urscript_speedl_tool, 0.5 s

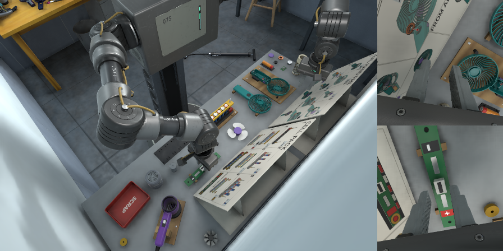R 2 869 351, -1 100 0, -68 -1 73, 28. L 444 782 661, 0 100 0, -86 0 51, 28. Base. Camera 924, -5 85 52, 100 6 0

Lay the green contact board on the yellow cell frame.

speedl(in_tool([-0.001, -0.001, 0.045, 0.00, 0.00, 0.00]), a=5) # right
rq_move(191) # right
speedl(in_tool([0.000, 0.000, 0.000, 0.00, 0.00, 0.00]), a=5) # left
rq_move(191) # left
set_base([0.000, 0.000, 0.000])
